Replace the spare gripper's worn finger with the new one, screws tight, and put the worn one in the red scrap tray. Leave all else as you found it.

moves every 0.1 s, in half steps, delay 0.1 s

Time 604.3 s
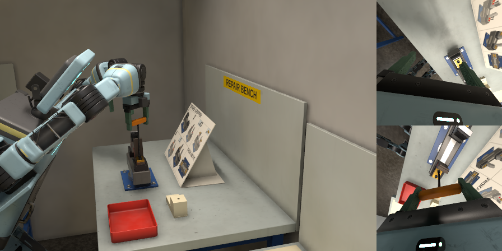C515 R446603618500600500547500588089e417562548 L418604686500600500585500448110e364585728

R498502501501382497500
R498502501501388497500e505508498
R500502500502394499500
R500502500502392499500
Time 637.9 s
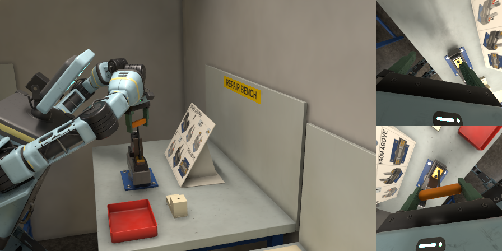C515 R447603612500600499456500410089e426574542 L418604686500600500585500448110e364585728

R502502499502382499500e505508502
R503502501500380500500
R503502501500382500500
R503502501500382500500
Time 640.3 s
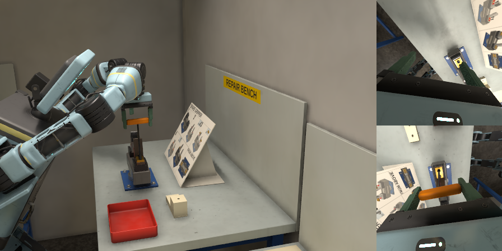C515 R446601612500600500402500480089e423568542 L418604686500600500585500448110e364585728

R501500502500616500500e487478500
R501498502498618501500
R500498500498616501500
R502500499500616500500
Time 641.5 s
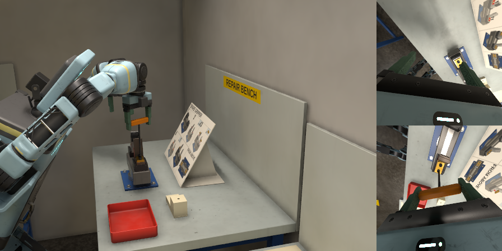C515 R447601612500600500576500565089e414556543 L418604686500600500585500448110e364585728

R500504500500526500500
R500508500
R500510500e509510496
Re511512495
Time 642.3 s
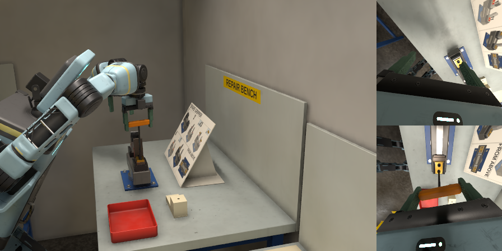C515 R447603612500600500586500551089e414556543 L418604686500600500585500448110e365585728

R501500502502382499500
R500502500502382499500
R498502501502382499500
R499502503502384499500
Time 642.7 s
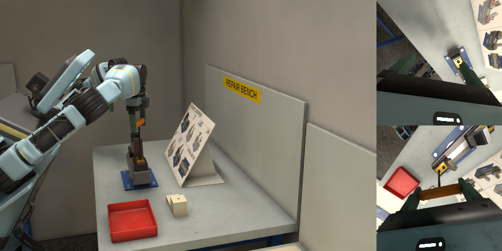C515 R447603612500600500515500599089e419562542 L418604686500600500585500448110e364585728

R499502503502388499500e509514500
R498502501502392499500
R498502501502392499500
R500502500502386499500e510514498
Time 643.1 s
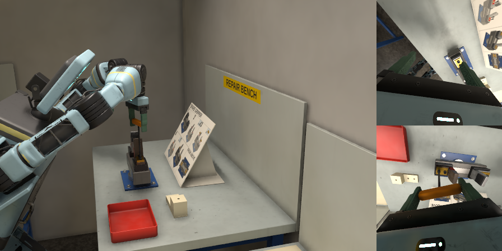C515 R447603612500600499445501584089e422566542 L418604686500600500585500448110e365585728

R500502500503382501500
R500502500502382499500
R500502500502382499500
R500502500502382499500
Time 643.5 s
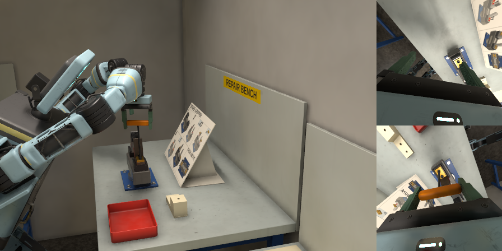C515 R447603612500600500401500512089e424569541 L418604686500600500585500448110e365585728

R500502500502382499500
R500502500502380499500
R503502501502380499500
R503502501500382500500e503510503
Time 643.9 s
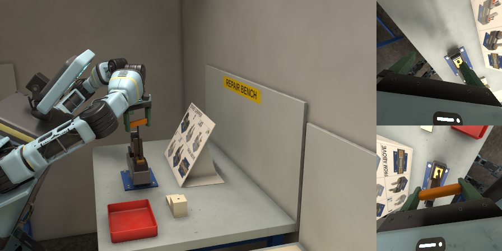C515 R447603612500600500437500423089e426573542 L418604686500600500585500448110e365585728

R503502501502382499500
R501502502502382499500
R503502501502382499500
R503502501502380499500
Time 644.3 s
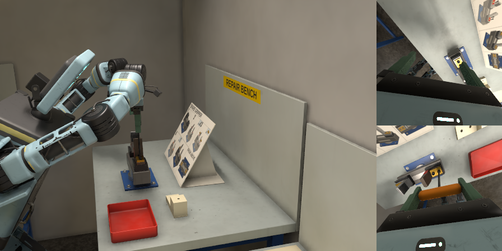C515 R447602612500600500521500402089e427576543 L418604686500600500585500448110e365585728

R501502502502382499500
R502502504502384499500
R502502504500416500500
R501502502500464500500
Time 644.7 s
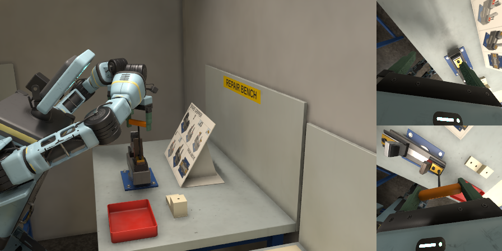C515 R447602612500600500587500451089e428579544 L418604686500600500585500448110e365585728

hold
hold
R500494500502508499500e497484497
R500488500500524500500e491478495
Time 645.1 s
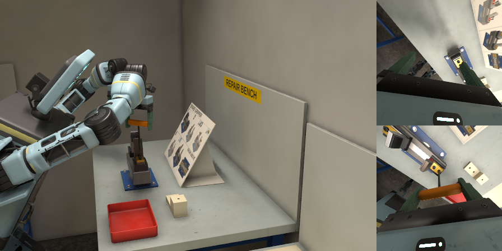C515 R447602612500600500591500458089e428579544 L418604686500600500585500448110e365585728

R498488501500560500500e492480497
R498496501500596500500
R499498498500614500500
R497500499500616500500
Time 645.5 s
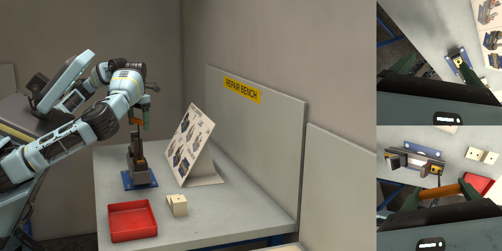C515 R447601612500600500557500418089e426575543 L418604686500600500585500448110e364585728

R497498499500616500500
R497500499499616503500
R498500501501618502500
R498500501501618502500e491478495
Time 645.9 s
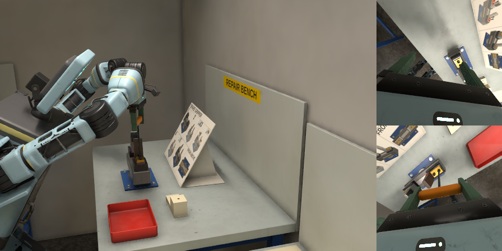C515 R447601612500600500474500404089e426573542 L418604686500600500585500448110e364585728

R498498501501618502500
R498498501500618500500
R501500502498616501500
R501500502499616503500
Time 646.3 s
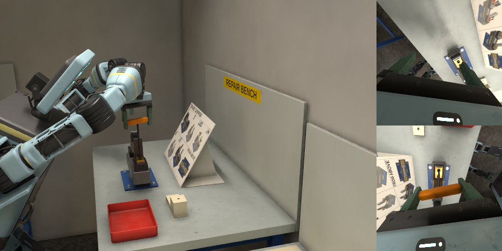C515 R446601612500600500414500450089e424569541 L418604686500600500585500448110e364585728

R501498502501616502500
R500498500500618500500
R500500500500618500500e485474500
R500500500498618501500
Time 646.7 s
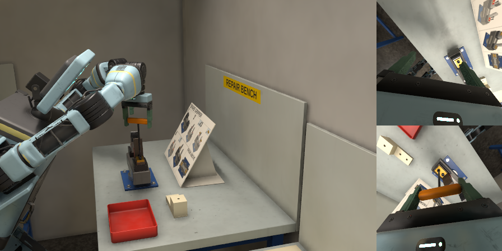C515 R447601612500600500406500534089e422566542 L418604686500600500585500448110e364585728

R501498502498618501500
R503498501500618500500
R502500499500616500500
R502500499501616502500
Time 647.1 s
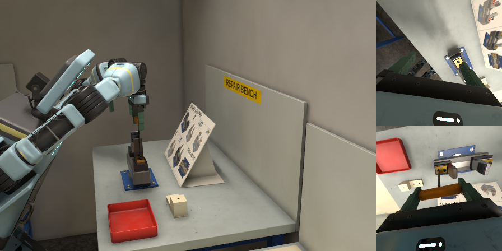C515 R447601612500600500467500594089e418561542 L418604686500600500585500448110e365585728

R500500500501616502500e481476506
R500498500498616501500
R500498500498618501500
R502500499500610500500
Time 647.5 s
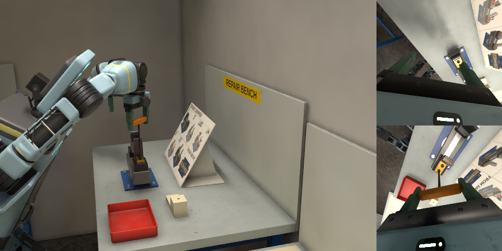C515 R447601612500600500561500579089e414556543 L418604686500600500585500448110e365585728

R501504497500568500500
R500506500500524500500
R500508500e511510495
R500508500e515514493
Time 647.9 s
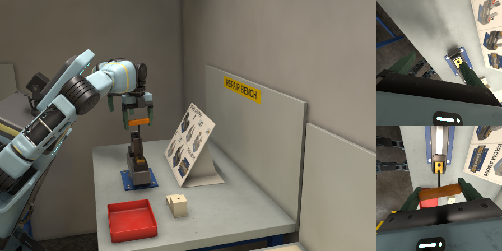C515 R447602612500600500588500548089e412554543 L418604686500600500585500448110e365585728

R502506499
R500502500
hold
R500500500500502500500
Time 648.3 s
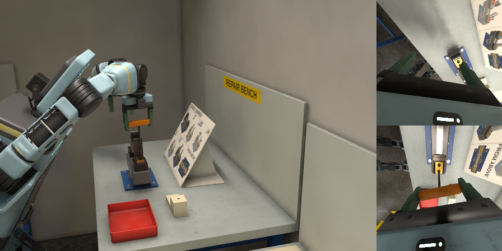C515 R447603612500600500588500548089e414556543 L418604686500600500585500448110e365585728

hold
hold
R500500500500450500500e522524495
R501500502500400500500
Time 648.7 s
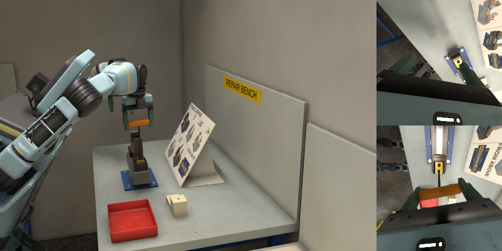C515 R447602612500600500586500551089e414556543 L418604686500600500585500448110e365585728

R501502502500384500500
R498502501502382499500
R498502501502382499500
R498502501502384499500
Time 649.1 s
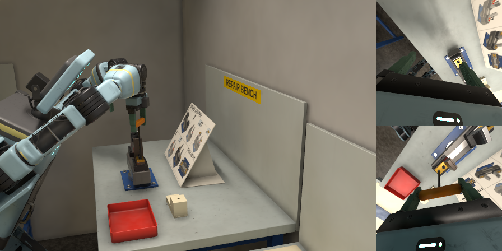C515 R447602612500600500516500599089e419562542 L418604686500600500585500448110e365585728

R500502500502388499500e510512498
R500502500502392499500
R498502501502394499500
R498502501502386499500
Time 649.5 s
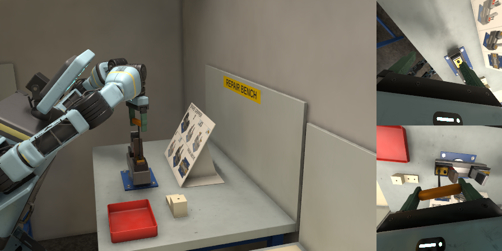C515 R447602612500600500447500585089e422565541 L418604686500600500585500448110e365585728

R500502500500384500500e509514500
R500502500500382500500
R500502500502382499500
R500502500502382499500
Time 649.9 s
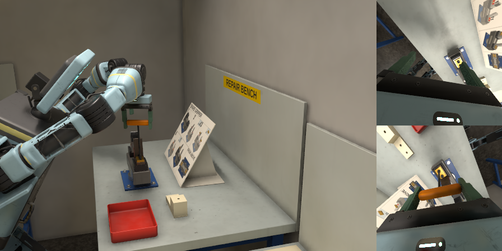C515 R447602612500600499401500514089e424569542 L418604686500600500585500448110e364585728

R502502499502382499500
R502502499500382500500
R502502499500384500500
R502502499502382499500
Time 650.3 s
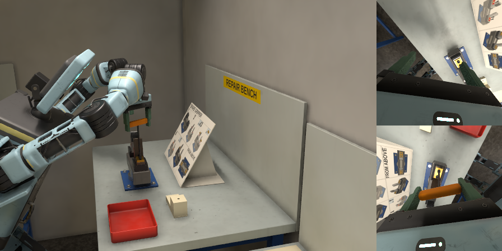C515 R447602612500600500434500425089e426573542 L418604686500600500585500448110e364585728

R502502499502382499500
R503502501500384500500e502508504
R503502501500382500500
R501502502502382499500
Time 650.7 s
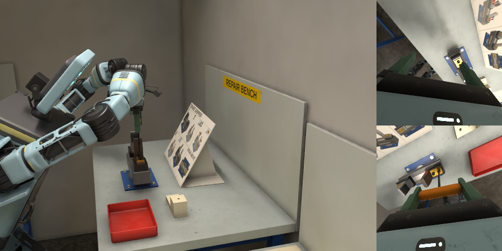C515 R447602612500600500517500401089e427576543 L418604686500600500585500448110e364585728

R501502502501382497500
R501502502501384497500
R501502502500418500500
R501502502500464500500
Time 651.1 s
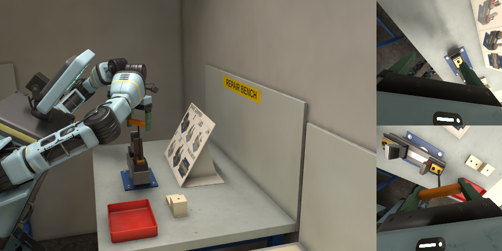C515 R447602612500600500585500447089e428578543 L418604686500600500585500448110e365585728

hold
hold
R500488500e493480499
R498474496500502500500e485462496
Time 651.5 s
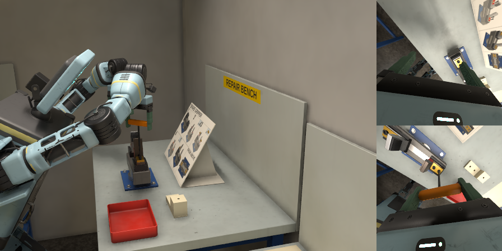C515 R447602612500600500589500455089e428579544 L418604686500600500585500448110e365585728

R492470468500512500500e487458462
R486480436500520500500e497470427
R484490411500526500500e504484402
R480498399500530500500e495480388
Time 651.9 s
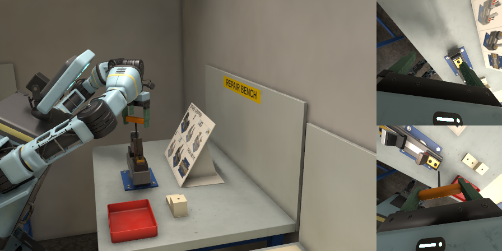C515 R445597603500600500584500446089e426571536 L418604687500600500585500448110e365585728

R479504395500532500500e488484387
R476504394501532502500e485496390
R477504396499532503500e481506396
R479502395498532501500e474506400
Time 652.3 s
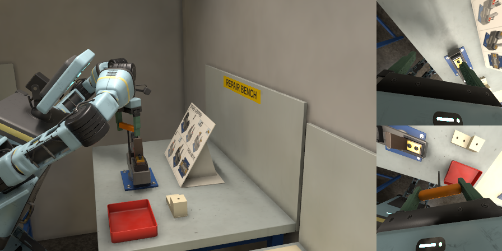C515 R441598580501600501569500428089e424569512 L418604686500600500585500448110e364585728

R479504395498532501500e469510402
R479504395500532500500e463514405
R479504395501532502500e459516409
R479504395499532503500e453518411
